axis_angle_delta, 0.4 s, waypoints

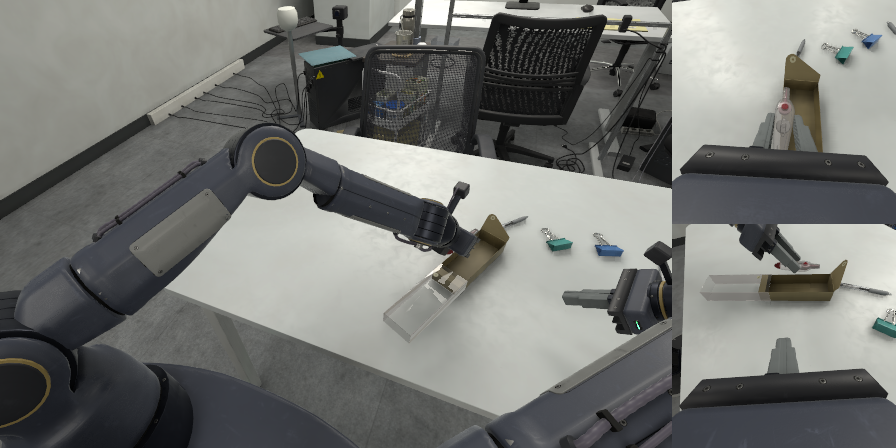R 553 -414 92, 24 73 -64, 95 -31 0, 0. L 662 -204 65, 63 -31 -71, -44 -90 0, 26. Camera 46 -187 659, 65 32 -69, 39 -92 -5

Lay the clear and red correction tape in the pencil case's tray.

right position: 0.0 0.0 0.0; gripper: 0.0
left position: -0.5 -3.5 0.0; rotation: 0.03 -0.62 0.79 0.6; gripper: 2.1
